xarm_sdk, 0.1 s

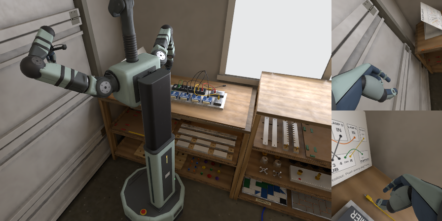R 367 -631 139, 34 12 -93, 36 -93 2, 11, tips 13 23 105, 13 57 105, 5 36 62, -8 34 55. L 435 245 502, 0 0 -100, -93 36 0, 11, tips 13 -23 105, 13 -56 105, 5 -36 62, -8 -34 55. Base. Camera -792 718 996, 53 -61 -58, -77 -64 -3
right.set_servo_cartesian([367.1, -631.3, 138.6, 179.0, -21.1, 21.7])
right.set_gripper_position(116)
right.move_thumb(13.0, 22.8, 104.6)
right.move_index(12.8, 56.7, 105.3)
right.move_middle(5.2, 36.2, 61.8)
right.move_ring(-8.3, 33.7, 55.3)
left.set_servo_cartesian([435.1, 244.6, 501.7, -179.8, -0.1, -111.2])
left.set_gripper_position(113)
left.move_thumb(13.2, -23.0, 104.8)
left.move_index(12.8, -56.4, 105.3)
left.move_middle(5.2, -36.3, 61.9)
left.move_ring(-8.4, -33.6, 55.3)
base.move(0.0, 0.0, 0.0)

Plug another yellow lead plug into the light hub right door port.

right.set_servo_cartesian([375.2, -639.8, 123.3, 179.2, -29.7, 21.1])
right.set_gripper_position(117)
right.move_thumb(12.9, 22.8, 104.6)
right.move_index(12.8, 56.7, 105.2)
right.move_middle(5.2, 36.8, 61.6)
right.move_ring(-8.3, 33.7, 55.4)
left.set_servo_cartesian([434.9, 244.4, 501.7, -179.8, -0.2, -111.2])
left.set_gripper_position(112)
left.move_thumb(13.5, -22.5, 104.2)
left.move_index(12.7, -56.4, 105.3)
left.move_middle(5.1, -36.3, 61.5)
left.move_ring(-8.4, -34.0, 54.7)
